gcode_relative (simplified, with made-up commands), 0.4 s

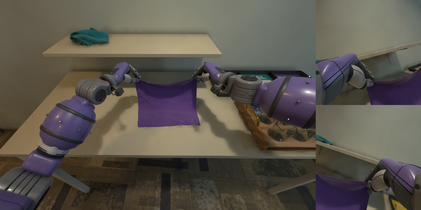R 660 -167 965, 52 38 -76, 82 4 57, 0, tips 14 53 121, 22 56 127, 5 35 118, -10 43 56. L 665 94 964, 52 -49 -70, -79 5 -61, 0, tips 15 -40 125, 24 -49 125, 7 -48 126, -10 -43 56. Base. Head 0 46. Camera 173 0 1295, 70 0 -72, 0 -100 0

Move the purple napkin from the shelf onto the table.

T1 G91 G1 X25.1 Y-0.1 Z-21.9 A0.1 B-1.9 C-0.4 S0.0
T2 G91 G1 X24.3 Y-1.3 Z-22.5 A0.0 B-2.1 C0.0 S0.0
